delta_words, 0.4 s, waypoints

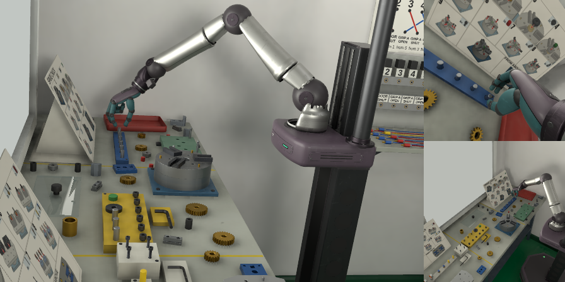R -266 572 1935, 0 100 0, -97 0 -24, 22, tips 15 29 124, 24 66 125, 6 66 125, -10 40 66, -22 39 59. Base. Camera 631, 3 30 95, 99 -11 0

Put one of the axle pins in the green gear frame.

R right 1 down 20 tipaway 0 close 3t500502500i500497499m500497499r500500500l500500500
